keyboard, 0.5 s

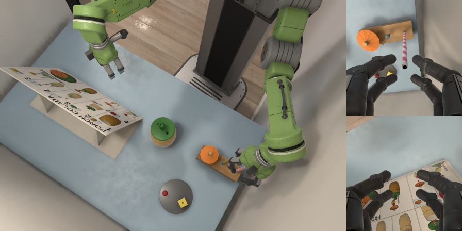R -202 841 434, 0 100 0, 60 0 -80, 40, tips 18 -28 147, 18 28 147, -18 28 147, -18 -28 147. L 230 844 80, -14 98 -15, 73 0 -68, 25, tips 18 20 146, 18 -21 146, -18 -20 146, -18 19 147. Base. Camera 1040, 2 96 29, 100 -2 0

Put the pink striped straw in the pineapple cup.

L> f1 x11 thumb 0 -8 0 index 0 8 0 middle 0 6 0 ring 0 -7 0
